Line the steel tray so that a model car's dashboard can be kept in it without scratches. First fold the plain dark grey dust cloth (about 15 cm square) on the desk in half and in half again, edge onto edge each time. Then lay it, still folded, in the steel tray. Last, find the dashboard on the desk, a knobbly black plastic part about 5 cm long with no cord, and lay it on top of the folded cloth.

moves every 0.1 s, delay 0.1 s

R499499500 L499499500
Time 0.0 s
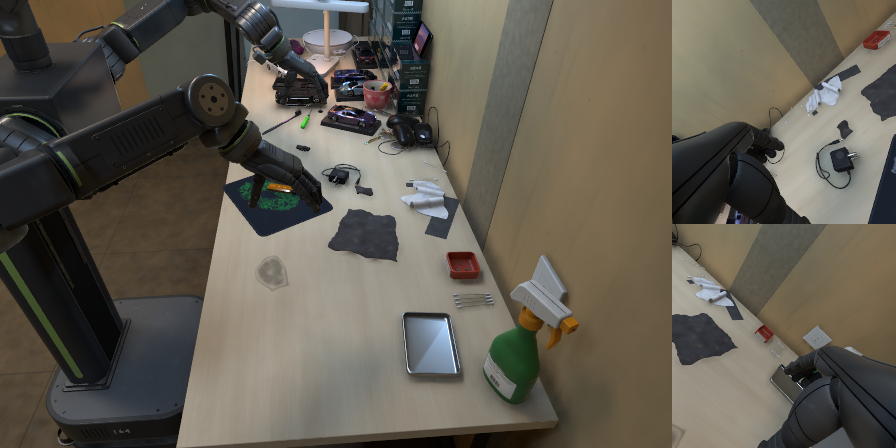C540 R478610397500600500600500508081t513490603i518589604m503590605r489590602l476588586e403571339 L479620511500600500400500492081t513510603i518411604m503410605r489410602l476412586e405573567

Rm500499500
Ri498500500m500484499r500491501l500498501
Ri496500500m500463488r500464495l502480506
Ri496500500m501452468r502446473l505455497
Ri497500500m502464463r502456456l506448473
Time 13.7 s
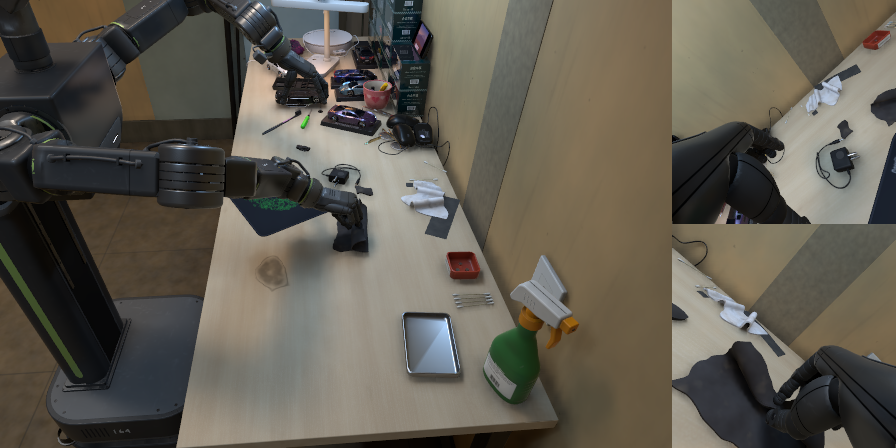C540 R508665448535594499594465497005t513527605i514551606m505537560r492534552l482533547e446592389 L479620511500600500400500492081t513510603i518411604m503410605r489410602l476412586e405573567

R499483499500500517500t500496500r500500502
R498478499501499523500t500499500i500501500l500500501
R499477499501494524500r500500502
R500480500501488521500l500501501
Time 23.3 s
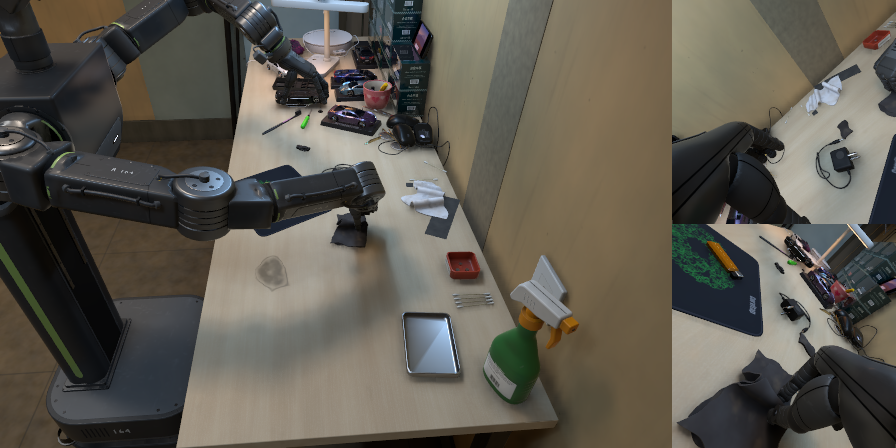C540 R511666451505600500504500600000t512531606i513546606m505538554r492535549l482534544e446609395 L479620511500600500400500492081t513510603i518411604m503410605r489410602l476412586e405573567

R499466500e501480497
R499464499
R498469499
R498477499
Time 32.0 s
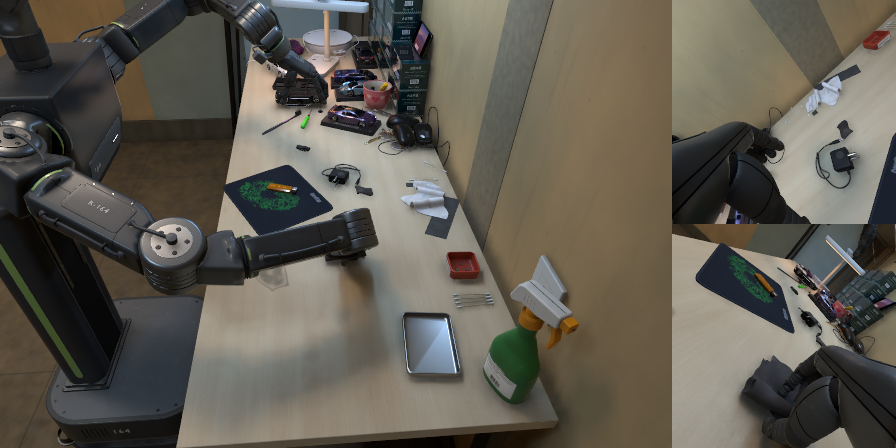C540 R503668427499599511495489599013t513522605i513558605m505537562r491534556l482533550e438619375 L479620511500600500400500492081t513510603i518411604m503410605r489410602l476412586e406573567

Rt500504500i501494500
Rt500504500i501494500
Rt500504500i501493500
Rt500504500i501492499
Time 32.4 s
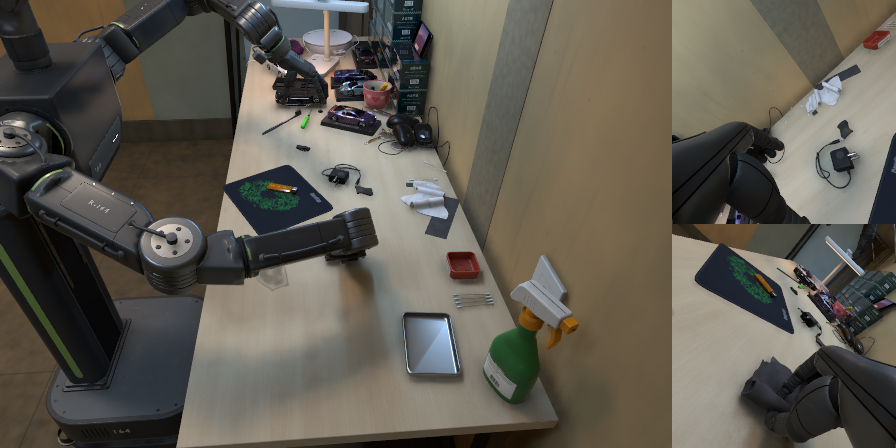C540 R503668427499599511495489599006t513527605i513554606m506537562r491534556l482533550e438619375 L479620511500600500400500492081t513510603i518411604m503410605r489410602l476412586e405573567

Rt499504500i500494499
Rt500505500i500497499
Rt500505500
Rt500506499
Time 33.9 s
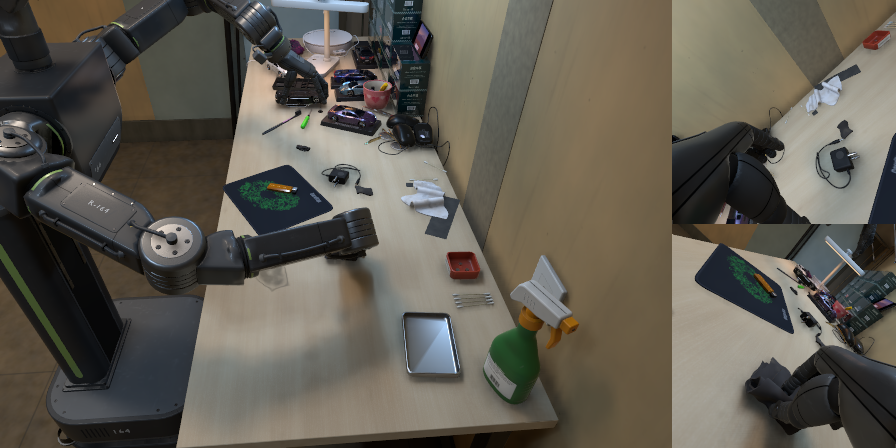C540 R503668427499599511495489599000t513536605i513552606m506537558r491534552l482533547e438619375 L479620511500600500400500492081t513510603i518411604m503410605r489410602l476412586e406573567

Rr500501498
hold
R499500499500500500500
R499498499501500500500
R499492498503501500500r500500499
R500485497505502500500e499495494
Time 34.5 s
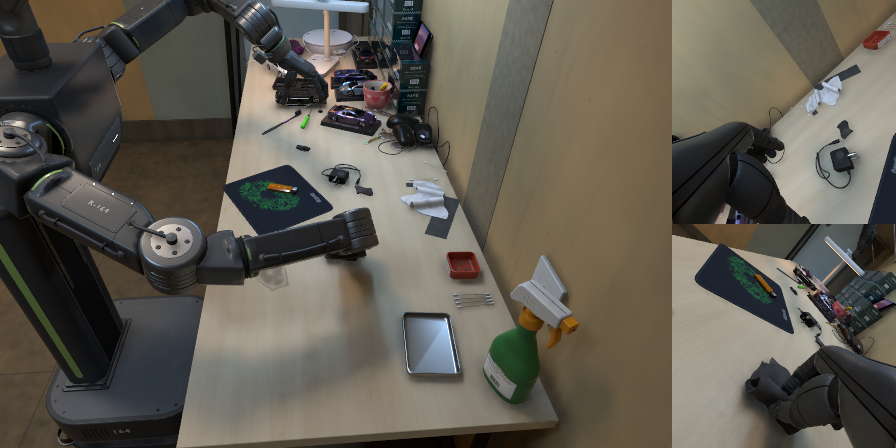C540 R503667427499599511495489599000t513536605i513552606m506537555r492535550l482534545e438619375 L479620511500600500400500492081t513510603i518411604m503410605r489410602l476412586e406573567

R502477492508506500500e497493488
R506470485510511499500
R510467476512519499500
R514467468513526498500
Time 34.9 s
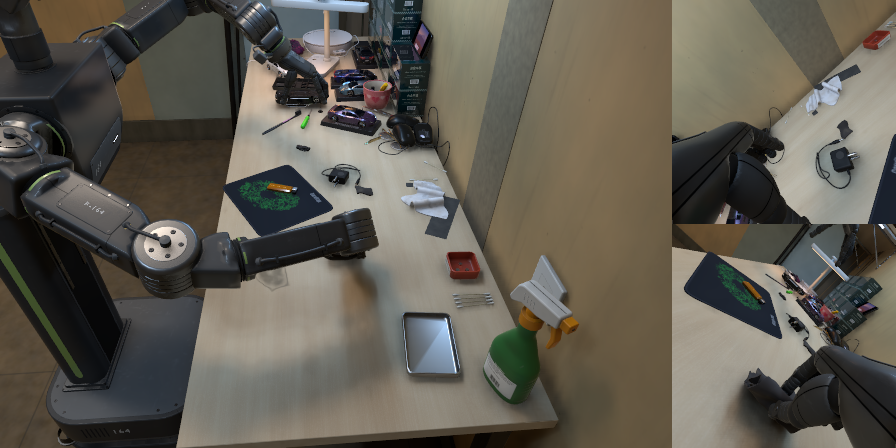C540 R504661425500598518501482598000t513536605i513551606m506537555r492535549l482534545e437617371 L479620511500600500400500492081t513510603i518411604m503410605r489410602l476412586e405573567

R517472463512531497500
R520479459510534497500
R521486458507536496500
R522491457506537496500e477495472
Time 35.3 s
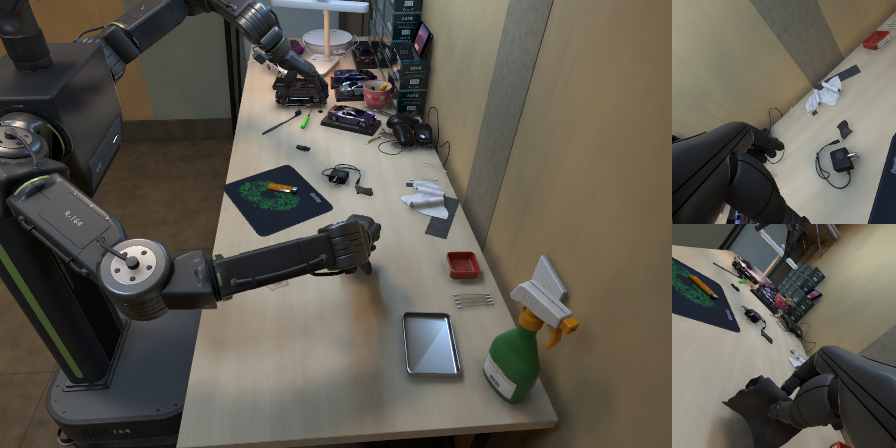C540 R510652415510595530530469590000t513536605i514551606m506537555r492535549l482534545e430616359 L479620511500600500400500492081t513510603i518411604m503410605r489410602l476412586e405573567

R522493458505537496500
R522495458505537496500
R524496458504537496500
R526497457503538495500
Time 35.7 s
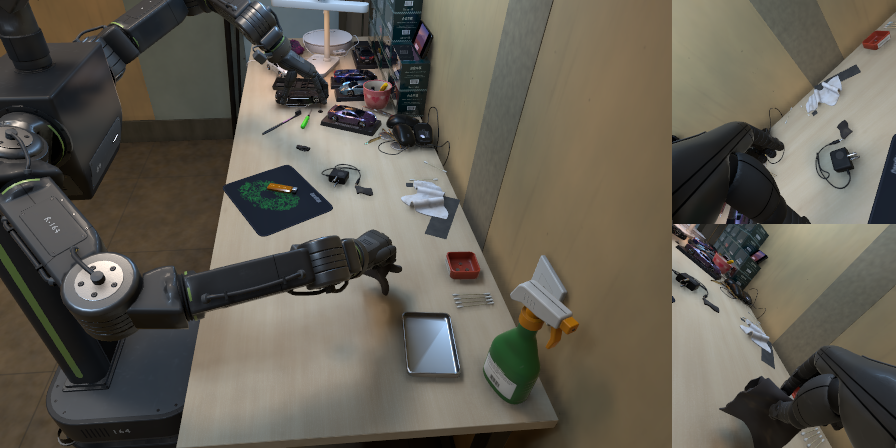C540 R518649401526593528563462568000t512536605i514551606m506537555r492535549l482534545e423614350 L479620511500600500400500492081t513510603i518411604m503410605r489410602l476412586e405573567

R528498457502538494500
R529499458502537494500
R529499459502536493500
R529499461501534493500
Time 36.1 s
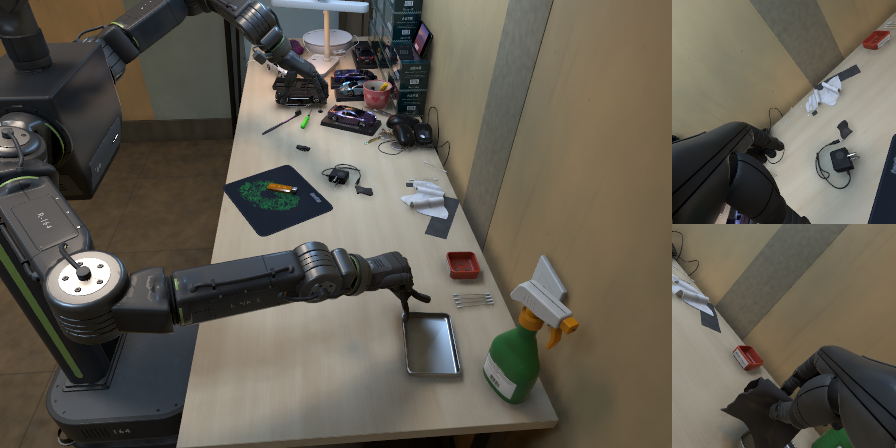C540 R528649386540590516583457535000t512536605i514551606m506537555r492535549l482534545e421610348 L479620511500600500400500492081t513510603i518411604m503410605r489410602l476412586e406573567

R525499466501530494500
R519499473500524495500
R512499482500516497500
R506500490
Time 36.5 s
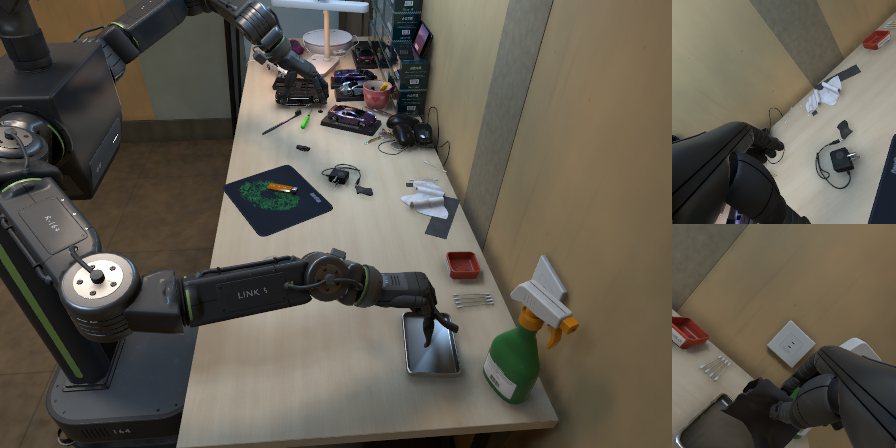C540 R537649375549587504587451505000t511536605i514551606m506537555r492535549l482534545e423615351 L479620511500600500400500492081t513510603i518411604m503410605r489410602l476412586e406573567

hold
hold
R499499500
R499499500500501500500
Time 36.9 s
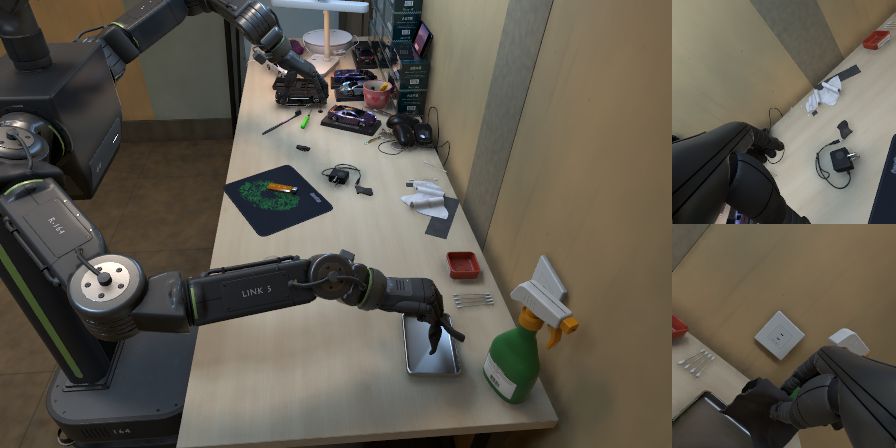C540 R539649372550587500587450499000t511536605i514551606m506537555r492535549l482534545e424616352 L479620511500600500400500492081t513510603i518411604m503410605r489410602l476412586e405573567

hold
hold
R504502501500500498500
R510505502500500495500
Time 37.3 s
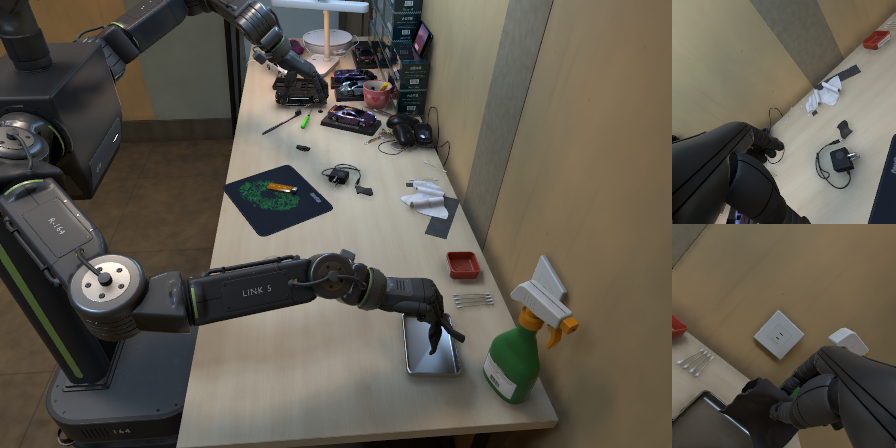C540 R539649372550587499587450498000t511536605i514551606m506537555r492535549l482534545e424617353 L479620511500600500400500492081t513510603i518411604m503410605r489410602l476412586e405573567

R518510503499500493500
R522515504499500491500
R515518503
R504519502500500495500
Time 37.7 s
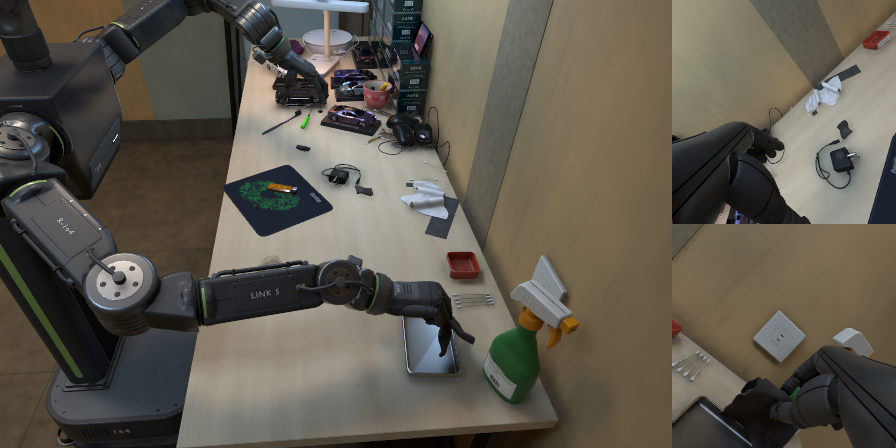C540 R544652372555583499583445498000t511536605i514551606m506537555r492535549l482534545e427620357 L479620511500600500400500492081t513510603i518411604m503410605r489410602l476412586e405573567

R490516502500500500500
R481514501500500504500
R478512501500500509500
R478513501501500514500
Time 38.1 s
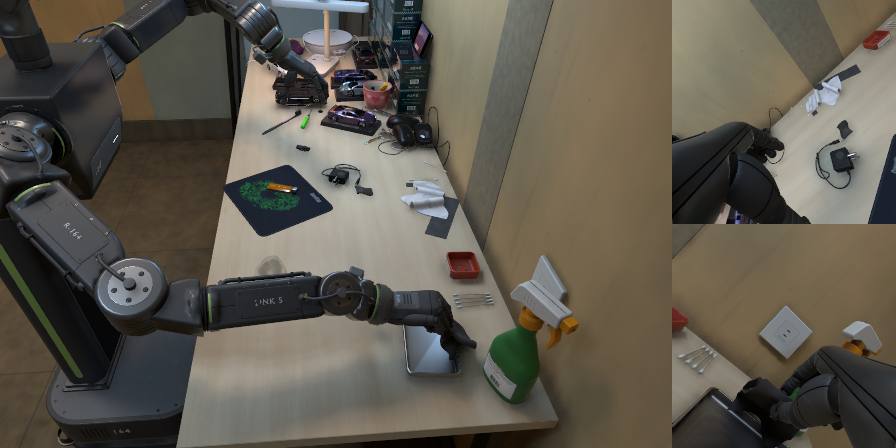C540 R543658373557582499582443499000t511536605i514551606m506537555r492535549l482534545e426625359 L479620511500600500400500492081t513510603i518411604m503410605r489410602l476412586e405573567

R481514501501500518500
R484513501501500519500
R488511500500500517500e509482501
R492508501500500513500
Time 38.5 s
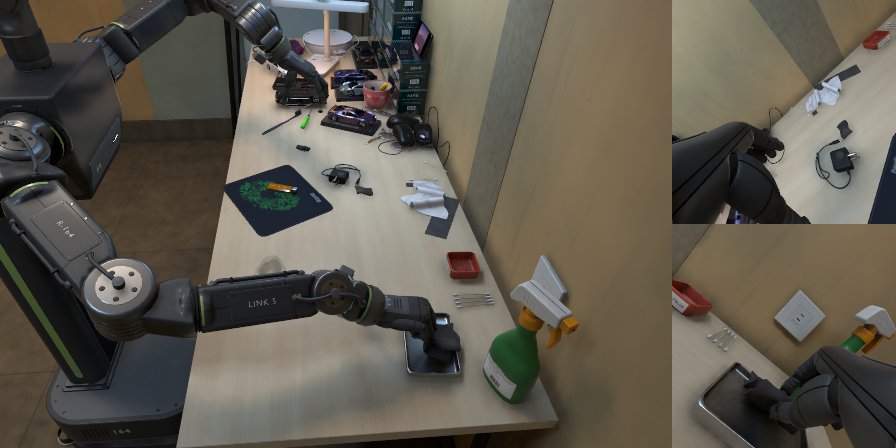C540 R537663373542591500591458498000t511536605i514551606m506537555r492535549l482534545e425620355 L479620511500600500400500492081t513510603i518411604m503410605r489410602l476412586e405573567

R495504501500500508500
R497501501
hold
hold
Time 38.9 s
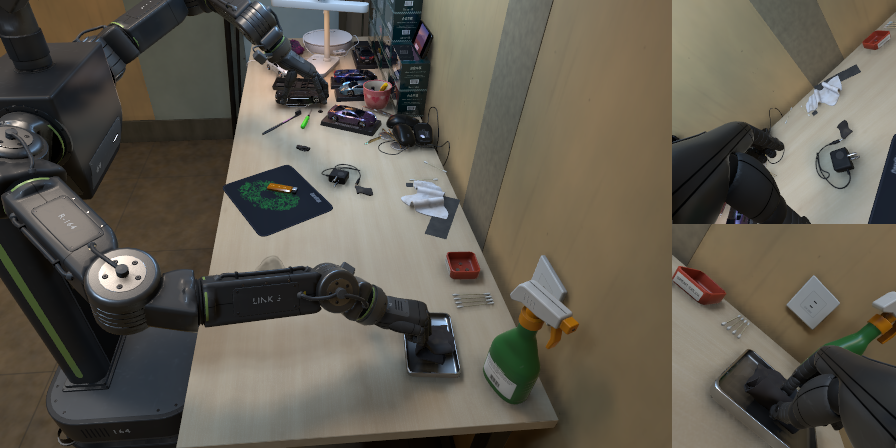C540 R535665373531595500595469498000t511536605i514551606m506537555r492535549l482534545e427617356 L479620511500600500400500492081t513510603i518411604m503410605r489410602l476412586e406573567

hold
hold
hold
R499498500
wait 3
R499498501
R500498501t501502499i500495499m500500502r500500501l501500501
R501497501t501493500i499502500r500500502l501499502
R502497500t501487500i499506500m500500506r500499506l500499502
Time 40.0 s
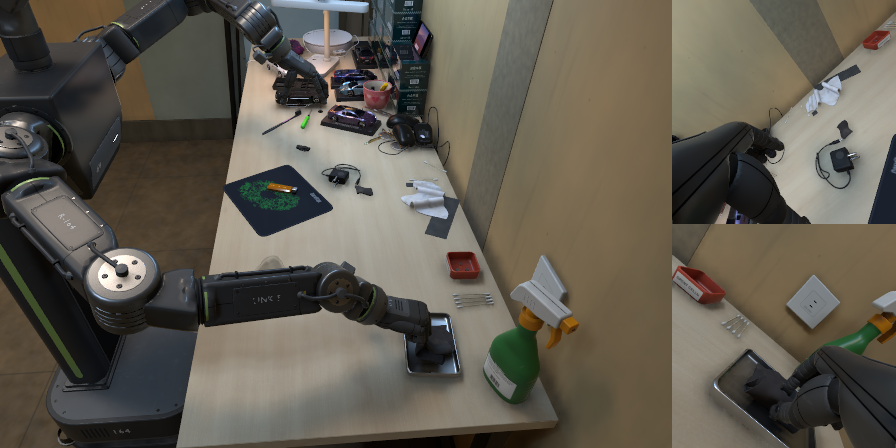C540 R535665373531595500595469498000t511535605i514551606m506537556r492535550l482534545e427617356 L479620511500600500400500492081t513510603i518411604m503410605r489410602l476412586e405573567

R502493500t501486499i499507499r500499505
R501488500t501490500m500500504l500500501
R500477500t500496500l500500501
R498468500i500501500l500500501
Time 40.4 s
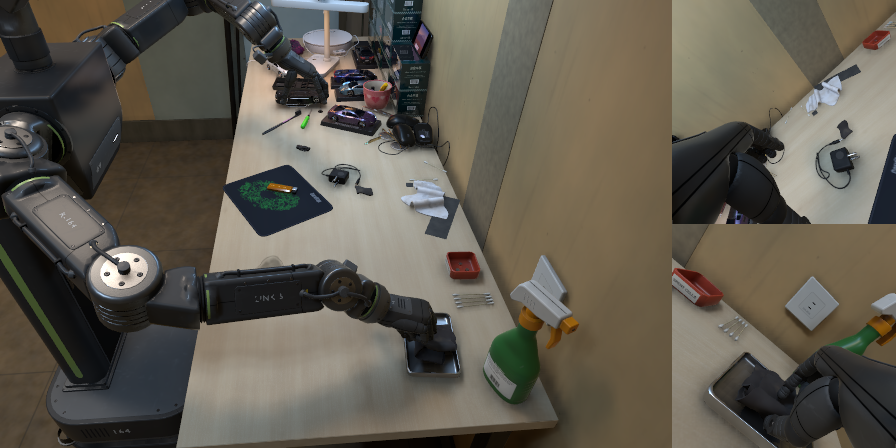C540 R536663373531595500595469498012t513522604i513557605m506537561r492534555l482533547e428616356 L479620511500600500400500492081t513510603i518411604m503410605r489410602l476412586e405573567

R497466501l500500501
R496469501l500500501
R497480501l500500501
hold
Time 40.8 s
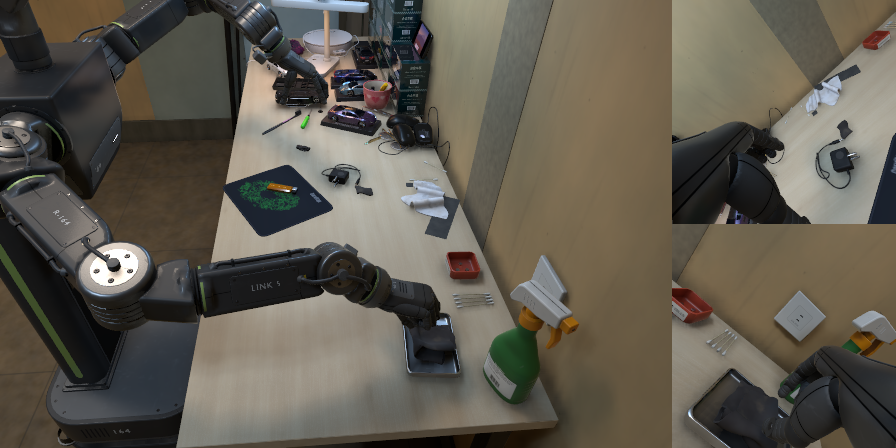C540 R535653373531595499595469498014t512521605i513558605m506537562r492534555l482533548e427612354 L479620511500600500400500492081t513510603i518411604m503410605r489410602l476412586e405573567

R499496500
Rl501500501
hold
hold
Lm500501500
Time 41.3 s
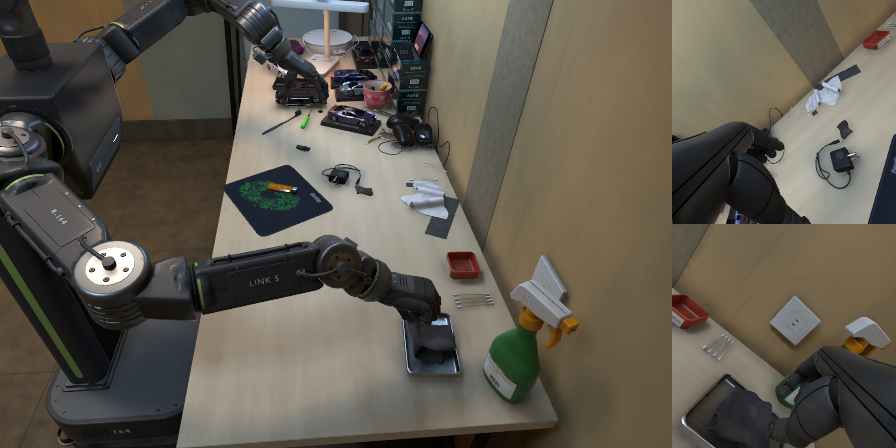C540 R535651373531595500595469498014t512521605i513558605m506537562r492534555l482533550e427611354 L479620511500600500400500492081t513510603i518411604m503410605r489410602l476412586e406573567

Rl500499500 Li498500500m500513500r500507501l500501501
Li497500500m500540488r500532497l501517506
Li496500500m501547471r501553476l505544499
Li497500500m502536460r502547460l506553476
Lm502516468r501524458l504536460
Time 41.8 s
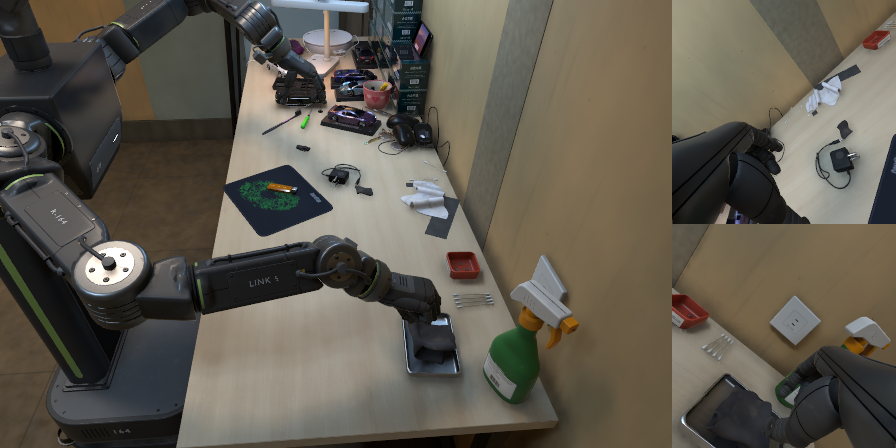C540 R535651373531595500595469498014t512521605i513558605m506537562r492534555l482533550e427611354 L479620511500600500400500492069t513510603i515411604m503447594r490442598l478431592e405573567

Li499500500
Lr500500493l500499485
Lr501500498l500500496
L499501501500499500500t500495501i500506501r501500498l501500497
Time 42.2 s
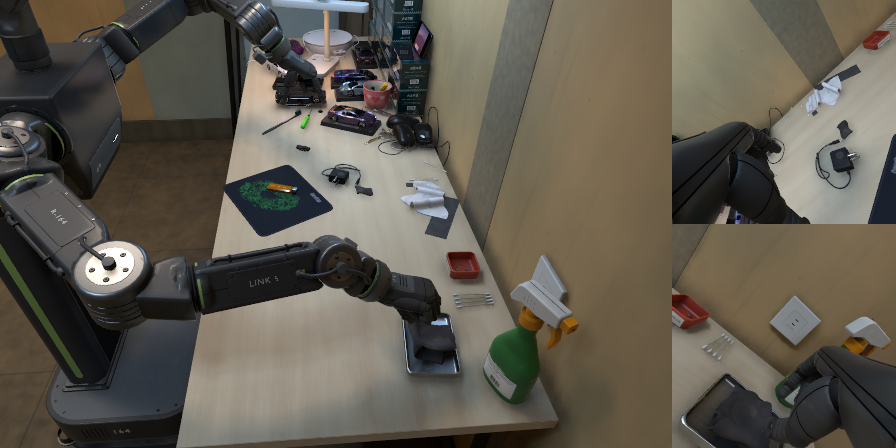C540 R535651373531595500595469498014t512521605i513558605m506537562r492534555l482532550e427612354 L479620511500600500400500492061t513511603i513411604m505463563r491466557l482467553e405573567

L498503503500497500500t500491500i500511498
L496508507500492500500t500488495i500511495
L495514511500487500500t500487489i500511488
L493522516500481500500t500488487i500510488e501502500
